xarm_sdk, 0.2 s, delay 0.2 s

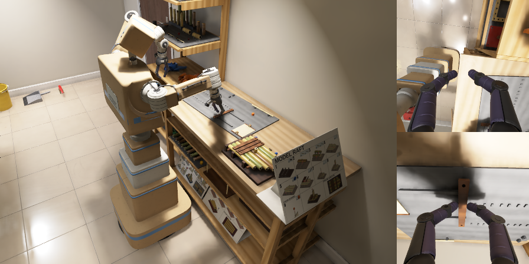R 516 -115 47, 30 2 -95, -8 100 0, 16, tips 0 -17 145, 0 15 144. L 310 291 189, -4 7 -100, 99 16 -3, 20, tips 0 19 146, 0 -18 146. Base. Camera -399 -1308 1010, 43 68 -60, 85 -53 1
right.set_servo_cartesian([516.1, -114.8, 46.6, -179.9, 17.8, -175.3])
right.set_gripper_position(108)
right.move_thumb(0.0, -17.5, 144.9)
right.move_index(0.0, 15.1, 144.4)
left.set_servo_cartesian([310.3, 290.7, 189.2, -178.5, -4.1, 99.3])
left.set_gripper_position(137)
left.move_thumb(0.0, 18.6, 145.9)
left.move_index(0.0, -18.4, 146.5)
base.move(0.0, 0.0, 0.0)

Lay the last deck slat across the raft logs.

right.set_servo_cartesian([515.7, -115.0, 28.6, -179.9, 17.9, -175.3])
right.set_gripper_position(160)
right.move_thumb(0.0, -19.7, 145.9)
right.move_index(0.0, 20.4, 146.1)
left.set_servo_cartesian([310.2, 290.8, 189.2, -178.4, -4.1, 99.3])
left.set_gripper_position(136)
left.move_index(0.0, -17.9, 146.4)
